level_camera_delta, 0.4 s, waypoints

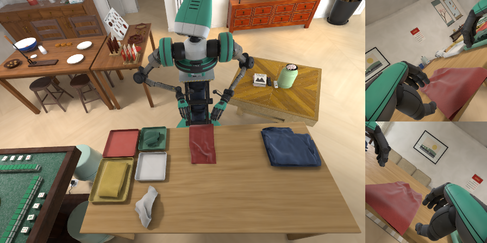R -56 1031 845, 17 79 -60, 17 -62 -77, 40, tips 15 19 125, 21 74 126, 4 74 126, -12 75 122, -27 77 109. L 132 1025 815, -35 78 -52, 44 62 65, 40, tips 15 -19 124, 21 -74 126, 4 -75 126, -12 -75 122, -27 -77 109. Base. Camera 1108, -7 79 61, 100 9 0

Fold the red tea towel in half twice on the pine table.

R496517508483481497499t500500500i500499500m499500500 L501521535485488508501t500500500r500500500l500500500 B500500500
